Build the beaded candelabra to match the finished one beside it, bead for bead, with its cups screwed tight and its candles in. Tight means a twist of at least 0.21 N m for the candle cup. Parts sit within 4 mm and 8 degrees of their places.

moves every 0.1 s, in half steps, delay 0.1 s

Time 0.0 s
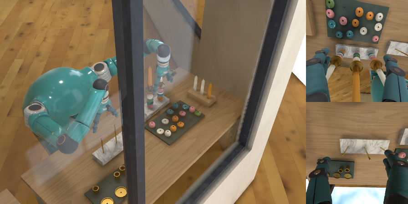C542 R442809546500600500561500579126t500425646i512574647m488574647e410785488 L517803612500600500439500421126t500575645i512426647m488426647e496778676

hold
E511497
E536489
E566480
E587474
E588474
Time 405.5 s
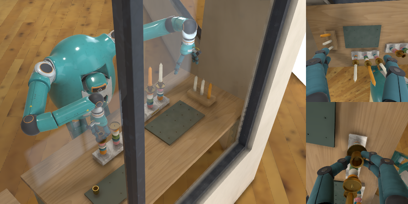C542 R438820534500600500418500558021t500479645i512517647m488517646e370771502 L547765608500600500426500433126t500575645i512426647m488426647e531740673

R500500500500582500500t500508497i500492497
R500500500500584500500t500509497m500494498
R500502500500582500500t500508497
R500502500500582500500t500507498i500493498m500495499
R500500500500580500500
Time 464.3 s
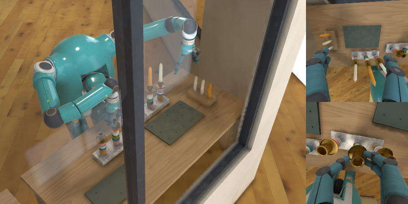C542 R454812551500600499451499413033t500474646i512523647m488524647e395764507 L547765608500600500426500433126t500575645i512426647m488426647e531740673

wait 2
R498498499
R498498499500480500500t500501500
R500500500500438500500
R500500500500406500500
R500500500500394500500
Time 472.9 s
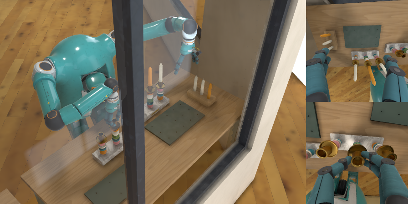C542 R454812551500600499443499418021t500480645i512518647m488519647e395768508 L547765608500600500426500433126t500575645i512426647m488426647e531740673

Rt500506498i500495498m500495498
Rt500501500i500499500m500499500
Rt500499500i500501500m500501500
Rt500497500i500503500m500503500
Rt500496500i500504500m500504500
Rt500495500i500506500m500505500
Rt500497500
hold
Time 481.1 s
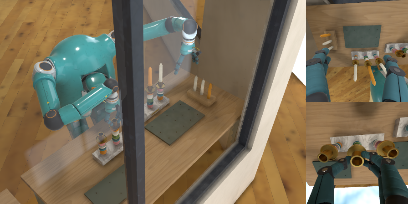C542 R453812551500600499575501567021t500479645i512518646m488517646e395767507 L547765608500600500426500433126t500575645i512426647m488426647e531740673

R499500502500588500500
R499500502501590498500
R499500502499590497500
R499500502498590499500
R501500503500590500500t500509497i500494498
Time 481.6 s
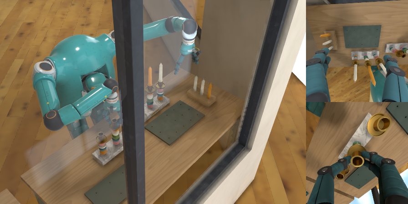C542 R453813551500600499599500488021t500480645i512518646m488517646e394768507 L547765608500600500426500433126t500575645i512426647m488426647e531740673

R501500503500590500500t500510497i500493498
R499502502501590498500m500491497
R501502503501590498500
R502500501500590500500
R502500501500590500500
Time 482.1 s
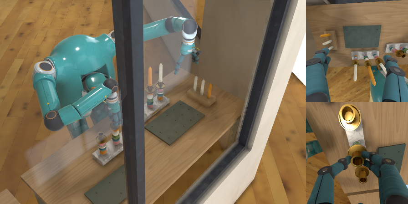C542 R453813551500600499556499417021t500480645i512518646m488518646e395769508 L547765608500600500426500433126t500575645i512426647m488426647e531740673

R502500501500590500500
R500500500500588500500
R500502500498590499500
R502502501498592499500t500507498i500495499m500493498
R500500500500572500500
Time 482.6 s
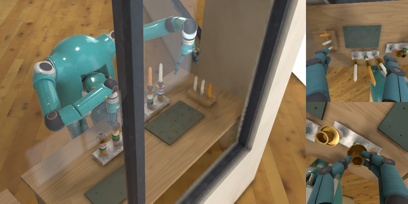C542 R453813551500600499474499403021t500480645i512518646m488517646e395769508 L547765608500600500426500433126t500575645i512426647m488426647e531740673

R500500500500536500500t500508497i500494498
Rt500507498
Ri500495498
hold
Rt500504499i500497499m500496499
Rt500501500i500499500m500499500
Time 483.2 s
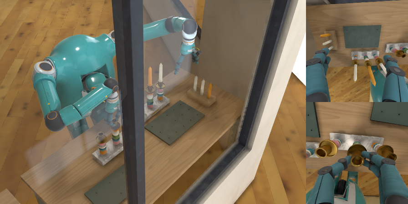C542 R454813551499600499444499417023t500479646i512519647m488518647e395769508 L547765608500600500426500433126t500575645i512426647m488426647e531740673

Rt500499500i500501500m500501500
Rt500497500i500503500m500503500
Rt500496500i500504500m500504500
Rt500495500i500505500m500506500
Rt500497500
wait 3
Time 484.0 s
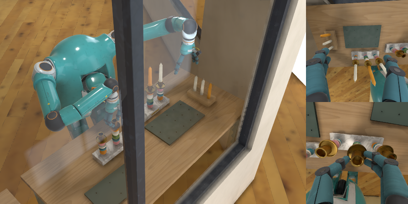C542 R454813551499600499444499417034t500474646i512525647m488525647e395769508 L547765608500600500426500433126t500575645i512426647m488426647e531740673

hold
Re496488498
R500500500500480500500e496474496
R501498498500440500500
R500500500502410501500
R500498500502402501500
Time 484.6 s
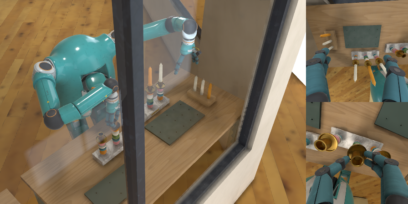C542 R454813551500600499471499404034t500474646i512525647m488525647e395766507 L547765608500600500426500433126t500575645i512426647m488426647e531740673

R498500499500398500500e496494498
R498500499500398500500
R500500500500398500500
R500500500500398500500
R500500500500398500500
